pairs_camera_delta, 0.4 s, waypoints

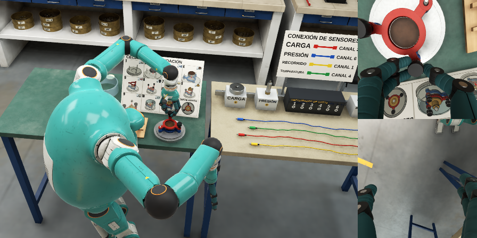R 99 272 1359, -5 75 66, -42 -62 67, 126, tips 0 -75 146, 12 74 147, -12 74 147. L -46 -35 1812, -3 76 65, -91 -29 29, 16, tips 0 16 146, 12 -17 147, -12 -17 146. Base. Camera 1260, 4 -75 -66

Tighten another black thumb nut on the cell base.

R: position x=+0 y=+0 z=+0 index index_x=+0 index_y=+0 index_z=+0 middle middle_x=+0 middle_y=+0 middle_z=+0 | L: position x=+1 y=+2 z=-2 rotation rx=+2.1 ry=-36.0 rz=-31.7 grip=+6 thumb thumb_x=+0 thumb_y=+4 thumb_z=+0 index index_x=+0 index_y=-4 index_z=+0 middle middle_x=+0 middle_y=-4 middle_z=+0 | base forward=+0 left=+0 turn_left=+0.0
